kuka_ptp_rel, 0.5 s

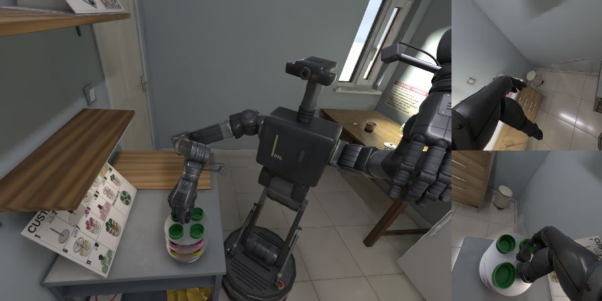R joints 61 46 -47 115 53 -89 39, 487 -191 192, 0 -1 -100, 97 23 0, 21, tips 17 22 124, 15 71 125, 7 45 69, -10 41 63, -21 40 56. L joints 131 40 -67 80 88 -115 40, 421 245 579, 0 0 -100, -100 0 0, 96, tips 15 12 123, 21 -106 124, 4 -106 125, -13 -107 122, -28 -104 102. Torso joints 325. Base. Camera 823 132 783, -72 -42 -56, -55 83 9

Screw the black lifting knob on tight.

R: GRIP(3.8)
R: SET_thumb({thumb_x -14.6, thumb_y 13.5, thumb_z 0.2})
R: SET_index({index_x 14.4, index_y -12.8, index_z -0.8})
